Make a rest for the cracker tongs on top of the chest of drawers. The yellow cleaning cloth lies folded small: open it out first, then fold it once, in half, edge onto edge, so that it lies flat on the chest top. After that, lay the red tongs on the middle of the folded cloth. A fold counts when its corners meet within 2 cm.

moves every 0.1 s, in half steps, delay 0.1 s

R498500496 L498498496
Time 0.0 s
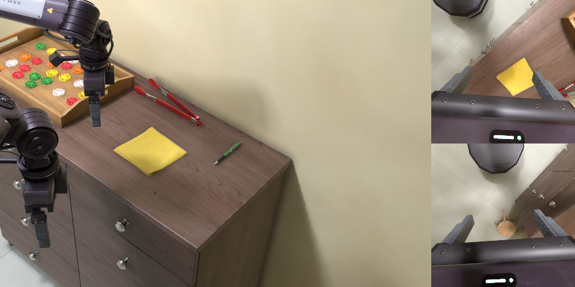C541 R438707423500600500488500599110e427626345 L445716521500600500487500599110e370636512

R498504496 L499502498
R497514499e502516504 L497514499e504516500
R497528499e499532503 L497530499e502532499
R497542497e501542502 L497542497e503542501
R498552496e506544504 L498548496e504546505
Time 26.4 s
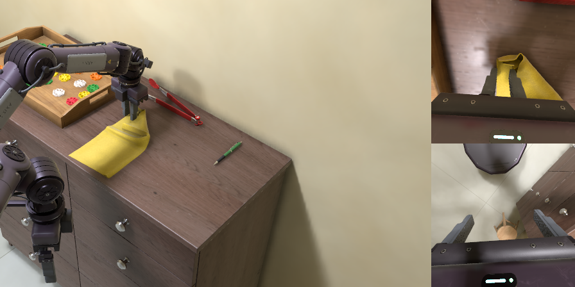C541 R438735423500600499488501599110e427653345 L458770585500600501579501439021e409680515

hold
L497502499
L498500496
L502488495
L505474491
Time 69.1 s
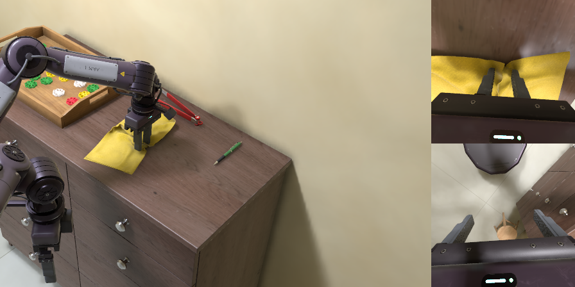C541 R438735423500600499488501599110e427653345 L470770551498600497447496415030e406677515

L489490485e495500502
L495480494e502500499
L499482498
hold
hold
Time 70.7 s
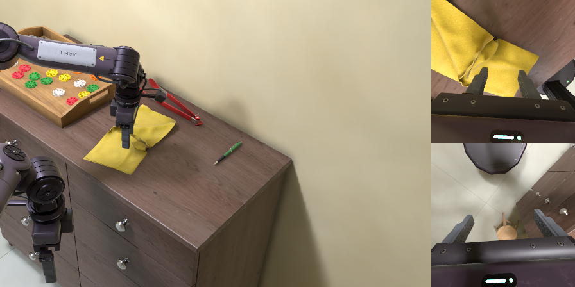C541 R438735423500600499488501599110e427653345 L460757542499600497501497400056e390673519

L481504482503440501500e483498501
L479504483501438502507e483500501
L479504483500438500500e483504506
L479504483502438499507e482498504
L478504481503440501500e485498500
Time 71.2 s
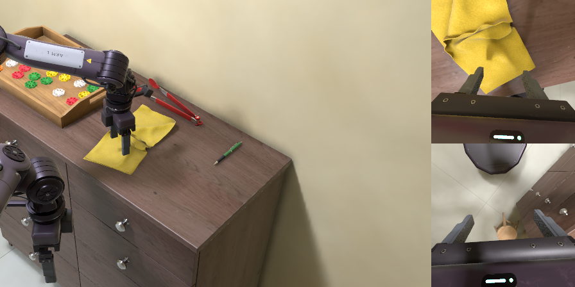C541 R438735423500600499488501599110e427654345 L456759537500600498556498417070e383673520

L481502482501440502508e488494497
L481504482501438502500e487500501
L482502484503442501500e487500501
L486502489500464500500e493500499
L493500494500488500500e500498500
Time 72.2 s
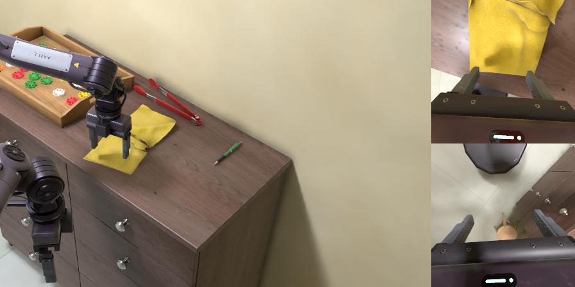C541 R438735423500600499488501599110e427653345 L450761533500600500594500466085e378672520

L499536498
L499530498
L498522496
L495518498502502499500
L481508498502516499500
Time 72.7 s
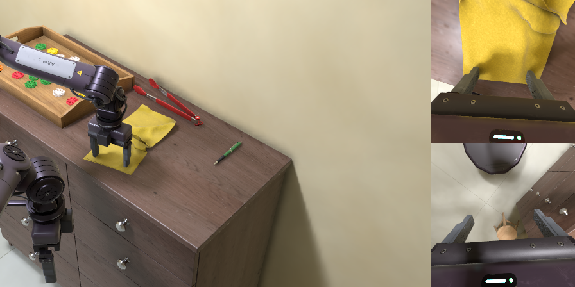C541 R438735423500600499488501599110e427653345 L450769533500600500594500466085e379676523

L467502495500530500500
L460502494500536500500
L461502496500534500500
L474502496500520500500
hold
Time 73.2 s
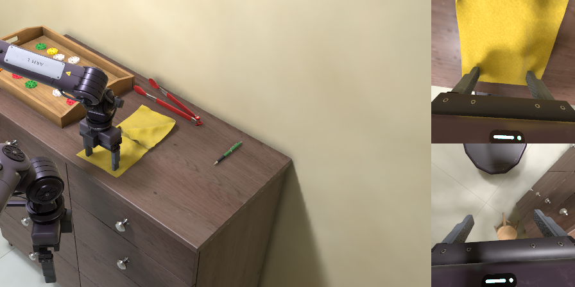C541 R438735423500600499488500599110e427653346 L444770532500600500585500447085e372675523

hold
hold
L507468506
L518436511500504500496
L527430512500512500500
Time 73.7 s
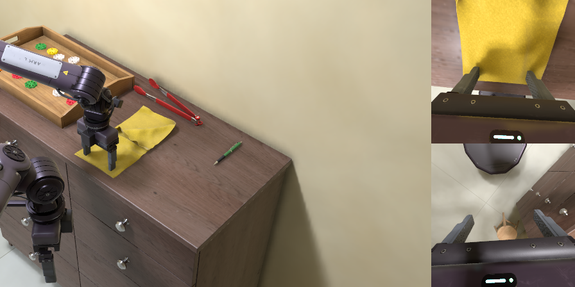C541 R438735423500600499488501599110e427653346 L442770532500600500582500442085e372674522

L527448512500524500486
L531472515500542500500
L533494516500558500490
L533504516500564500500e543502494
L533504516500566500490e542506496
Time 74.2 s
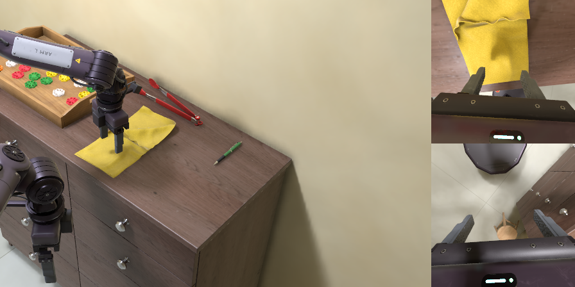C541 R438735423500600499488501599110e427653345 L452757537500600500560500420061e380667516

L534504517502566499500e543506498
L533504516501566497491e542510501
L533506516499564498500e540516501
L534504517500564500490e545514497
L534504517500566500500e546514495
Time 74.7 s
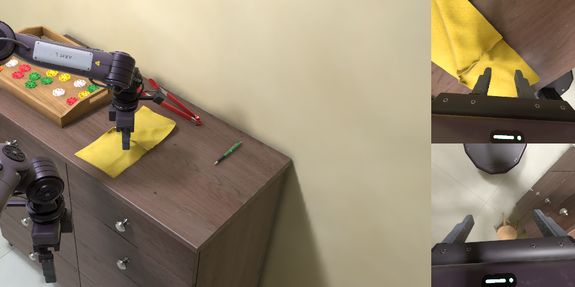C541 R438735423500600499488501599110e427654345 L461759542500600500501500400042e391670516

L533506516500566500490e543514494
L533506516502566499500e543516494
L531504515502562499500e541516494
L518502510500538500500
hold
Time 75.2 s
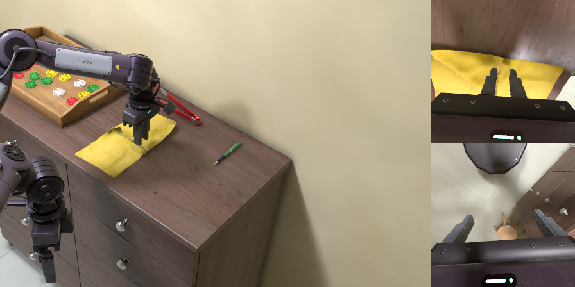C541 R438735423500600499488501599110e427653345 L471761547499600500443500418022e402673514

hold
L497496497
hold
hold
L488510503492502506500
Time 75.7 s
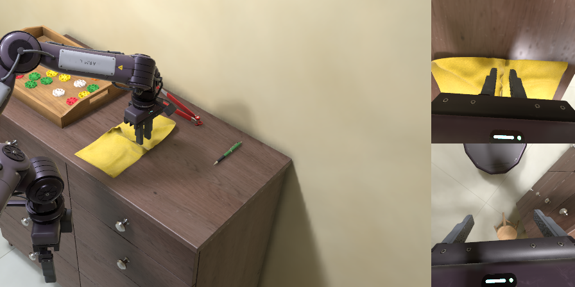C541 R438735423500600499488501599110e427653345 L472761548499600500439500421022e404673514

L482522508483502512500
L486530508486502508500
L495530502
L495520498
L496508495
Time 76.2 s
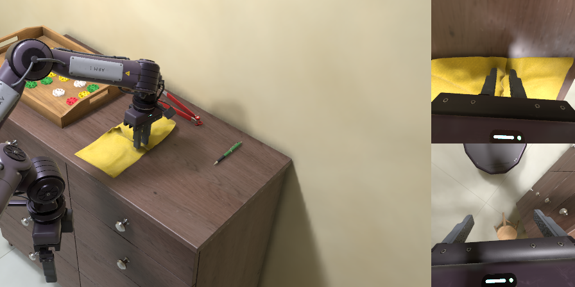C541 R438735423500600499488501599110e427653345 L470767549493599491438489422022e409677514

L497504497
L499504498
hold
hold
L497498497500500500478
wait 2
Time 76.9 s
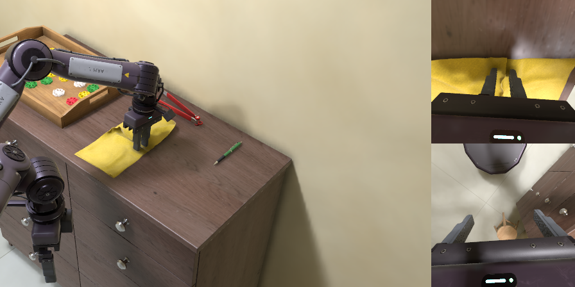C541 R438735423500600499488501599110e427653345 L469769549494599491438489422022e408678515

hold
hold
hold
L499498498
L502484504
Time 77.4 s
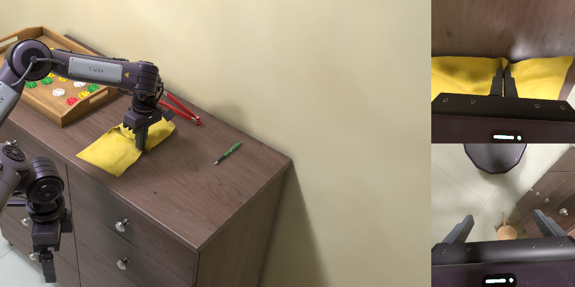C541 R438735423500600499488501599110e427653345 L469769549494599491438489422002e408678515

L505470506
L508464507
L507466506
L502478504
hold
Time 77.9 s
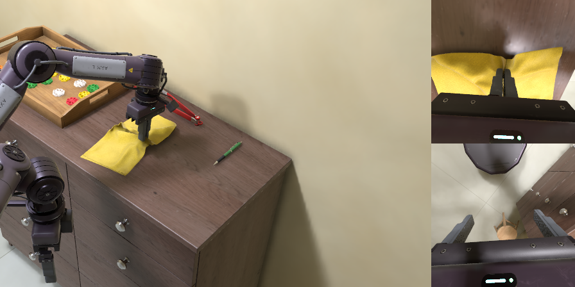C541 R438735423500600499488501599110e427653345 L471762551494599491438489422002e411677511

hold
L499498498
hold
L498506496
L496518495
L494522496
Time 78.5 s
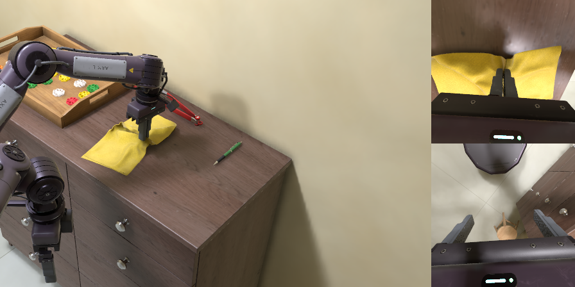C541 R438735423500600499488501599110e427653345 L471763551493599491438489422002e411677511

L496520495
L498518495
L496516495
L497508497
L497500497502500499514
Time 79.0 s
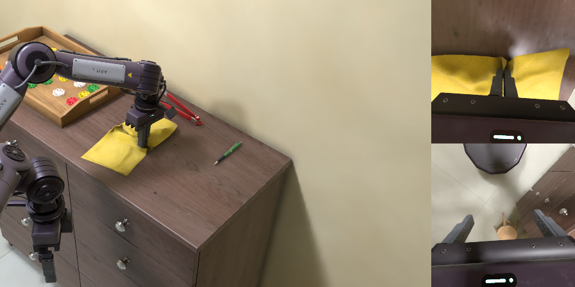C541 R438735423500600499488501599110e427653345 L471769551494599491438489422002e411679513

hold
hold
L499498498
L499494498
L498472496
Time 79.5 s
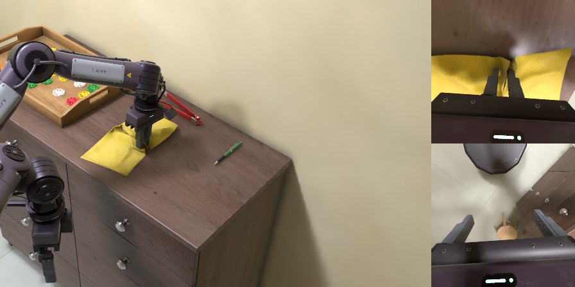C541 R438735423500600499488501599110e427653345 L471769551494599492438490422016e410678514

L495452494
L487456477502496499500
L477474455505494496500e455482512
L468490440506494495500
L461500430508492494500
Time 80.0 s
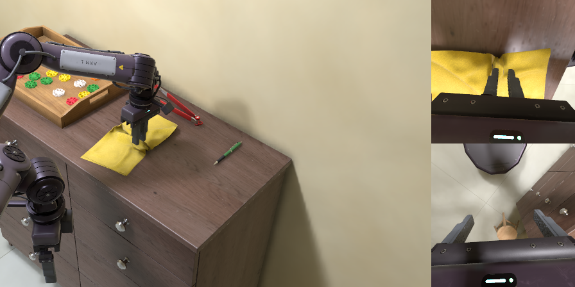C541 R438735422500600499488501599110e427654345 L468761544496600494440493420016e404673513

L461502423508492494500
L464502426508492494500
L479500454
L493500484
hold
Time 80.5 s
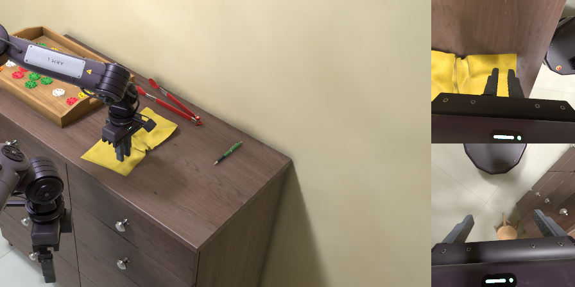C541 R438735422500600499488500599110e427654345 L460762529501600501445501416016e386672519

hold
L497512499
L495526498501500502500
L497530497
L499526498
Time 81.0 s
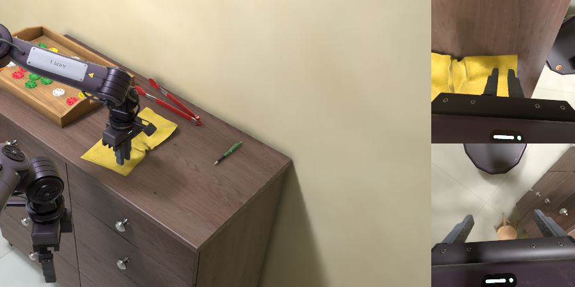C541 R438735423500600499488501599110e427654345 L460766529500600500445500416016e387673519

L499520498
L497516497500502500500
L484508490500514500500
L471502480500526500500
L465502476500532500500
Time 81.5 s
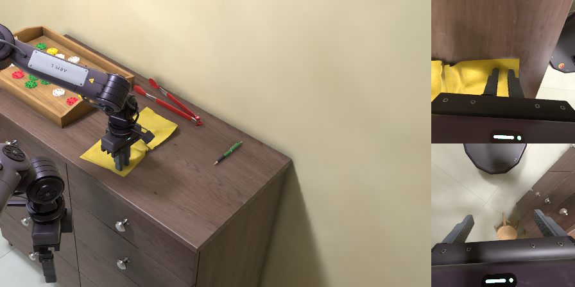C541 R438735423500600499488501599110e427654345 L458770528500600500439500421016e388675520

L466502478500532500500
L476502487500520500500
hold
hold
hold
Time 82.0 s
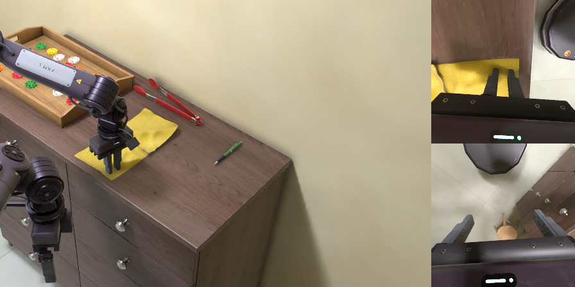C541 R438735423500600499488501599110e427654346 L453770524500600500426500433016e382674521

hold
L505468506
L516438515
L527434521500498500500
L535452528500494500503
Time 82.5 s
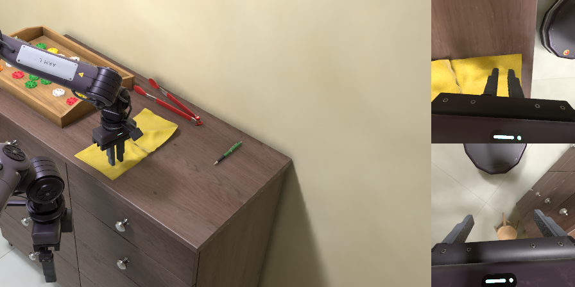C541 R438735423500600499488501599110e427654346 L456762527500600500426500433016e382671519

L551478540500490500500
L563502552500484500504
L570516556500482500500e590526490
L566516553500484500500e586540496
L539510533502490499500e555532499
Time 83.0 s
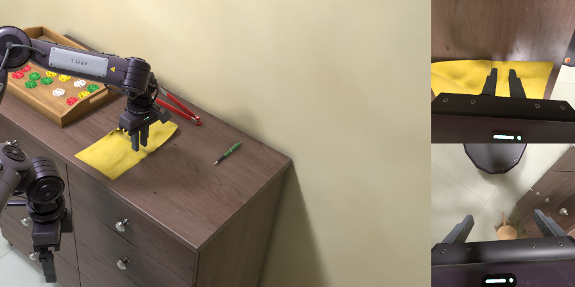C541 R438735423500600499488501599110e427654346 L472760540499600499435499424020e399671514

hold
hold
hold
L499498498500500500500
hold
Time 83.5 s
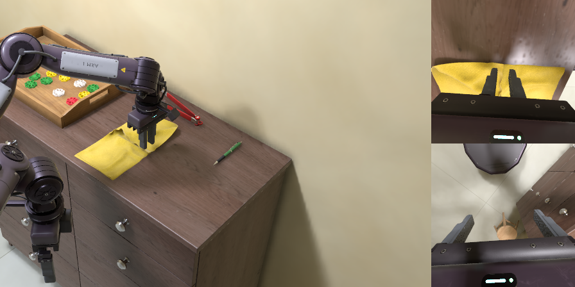C541 R438735423500600499488500599110e427653345 L475761543499600500437500422020e405675514

hold
hold
hold
hold
L497510499492498506500
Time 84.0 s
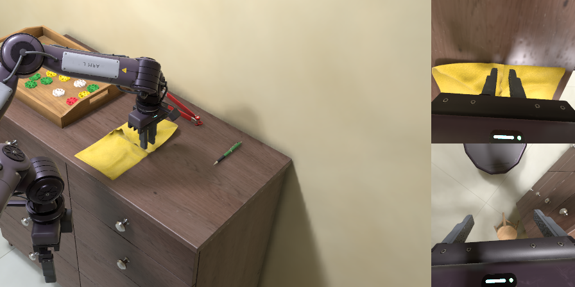C541 R438735423500600499488501599110e427653345 L475761543499600500437499422020e405675514

L498520501485496511500
L499528503488498508500
L498530501
L495522498
L497510497
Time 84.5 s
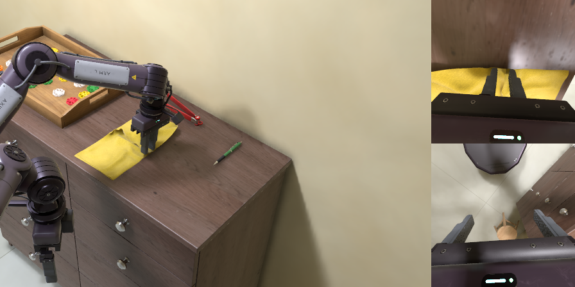C541 R438735423500600499488501599110e427653345 L475768544494599492439490421020e411679513

hold
hold
L499498498502498499480
hold
L497498497500500500500
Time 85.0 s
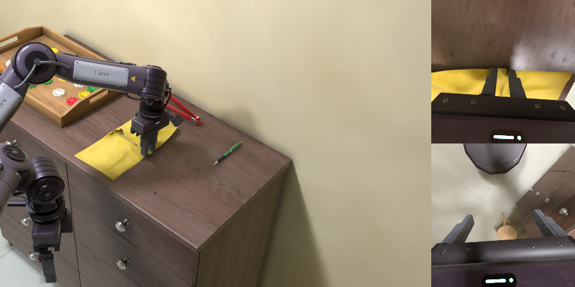C541 R438735423500600499488501599110e427653345 L475769544494600492439491421020e411680514

hold
hold
hold
L499496498
L501486502
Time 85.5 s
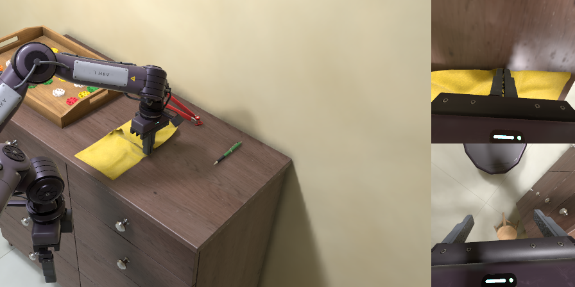C541 R438735423500600499488501599110e427653345 L475769543494600492439490421002e411680514

L502478504
L504474505
L504474505
L501482502
hold
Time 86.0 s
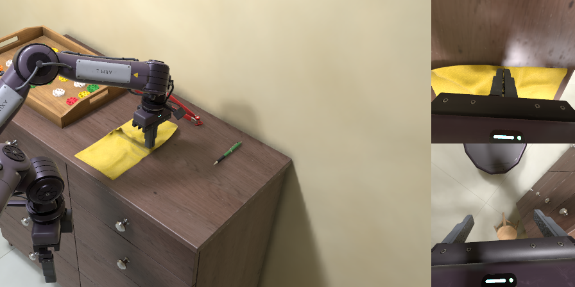C541 R438735423500600499488501599110e427653345 L476763545494600492439490421002e413678511

hold
hold
hold
hold
hold
hold
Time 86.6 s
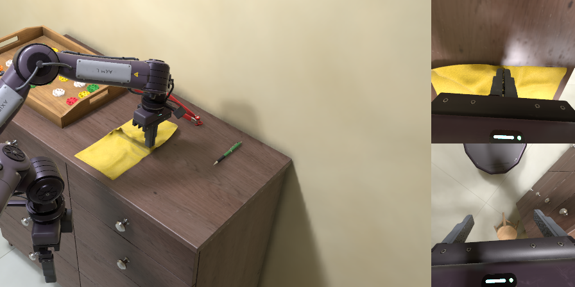C541 R438735423500600499488501599110e427653345 L476763545494600492439490421002e413678511

hold
hold
hold
hold
hold
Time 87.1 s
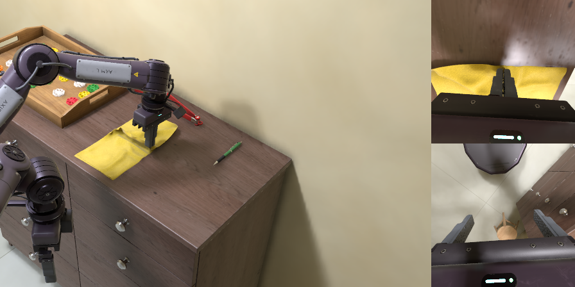C541 R438735423500600499488501599110e427653345 L476763545494600492439490421002e413678511

hold
hold
hold
hold
hold
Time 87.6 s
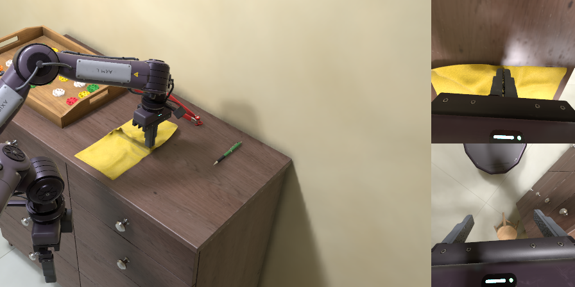C541 R438735423500600499488501599110e427653345 L476763545494600492439490421002e413678511

hold
hold
hold
hold
hold
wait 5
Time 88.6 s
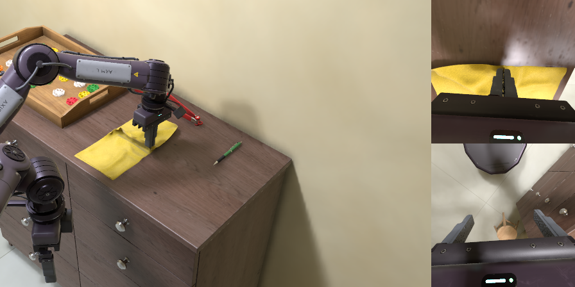C541 R438735423500600499488501599110e427653345 L476763545494600492439490421002e413678511

hold
hold
hold
hold
hold
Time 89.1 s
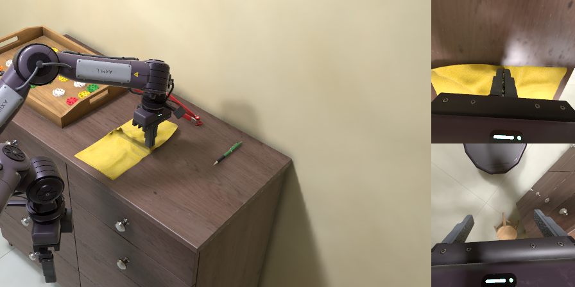C541 R438735423500600499488501599110e427653345 L476763545494600492439490421002e413678511

hold
hold
hold
hold
hold
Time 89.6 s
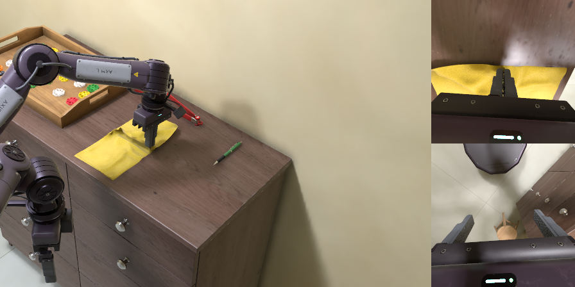C541 R438735423500600499488501599110e427653345 L476763545494600492439490421002e413678511

hold
hold
hold
hold
hold
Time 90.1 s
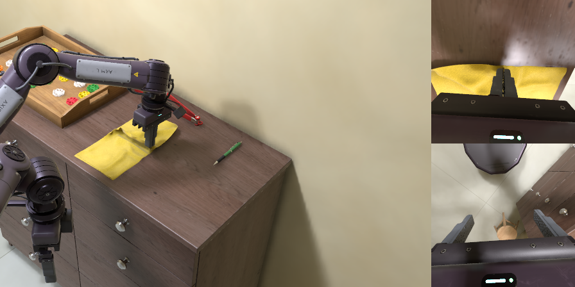C541 R438735423500600499488501599110e427653345 L476763545494600492439490421002e413678511

hold
hold
hold
hold
hold
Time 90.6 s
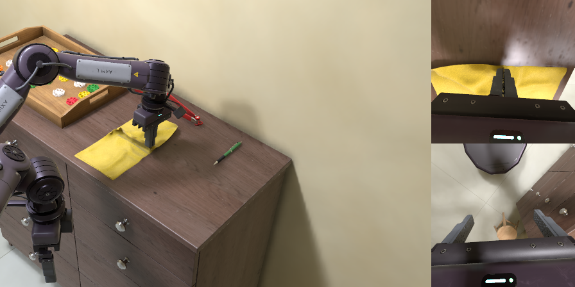C541 R438735423500600499488501599110e427653345 L476763545494600492439490421002e413678511

hold
hold
hold
hold
hold
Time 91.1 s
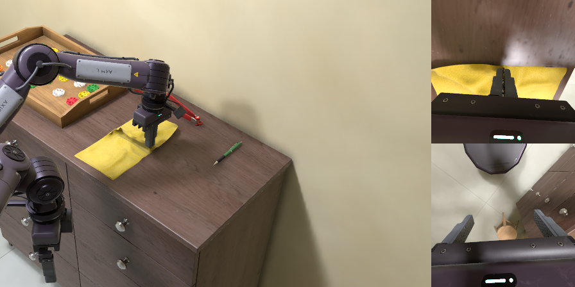C541 R438735423500600499488501599110e427653345 L476763545494600492439490421002e413678511

hold
hold
hold
hold
hold
hold
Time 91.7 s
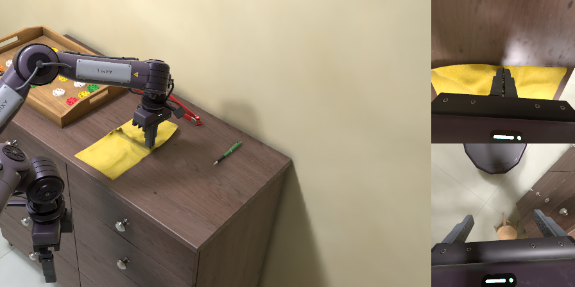C541 R438735423500600499488501599110e427653345 L476763545494600492439490421002e413678511

hold
hold
hold
hold
hold
hold
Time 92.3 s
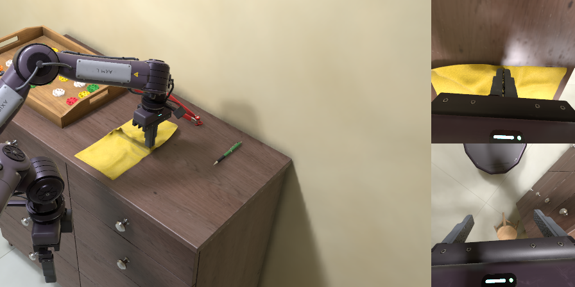C541 R438735423500600499488501599110e427653345 L476763545494600492439490421002e413678511

hold
hold
hold
hold
hold
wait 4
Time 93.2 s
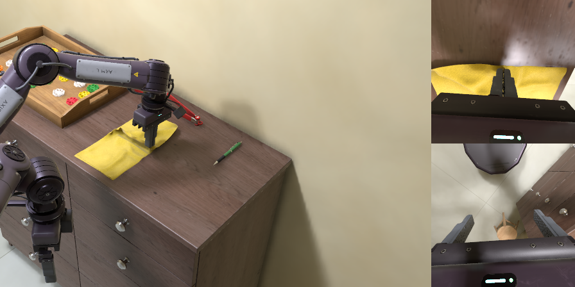C541 R438735423500600499488501599110e427653345 L476763545494600492439490421002e413678511

hold
hold
hold
hold
hold
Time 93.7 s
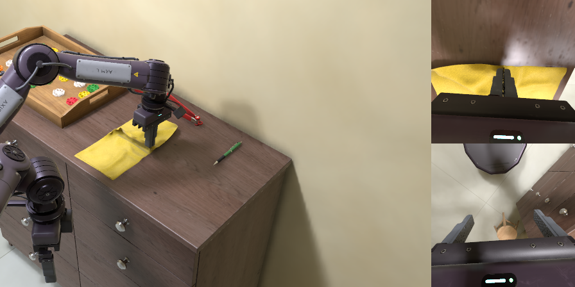C541 R438735423500600499488501599110e427653345 L476763545494600492439490421002e413678511

hold
hold
hold
hold
hold
hold
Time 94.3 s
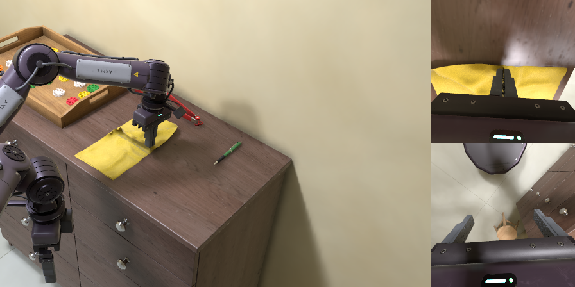C541 R438735423500600499488501599110e427653345 L476763545494600492439490421002e413678511

hold
hold
hold
hold
L506474524502482499500
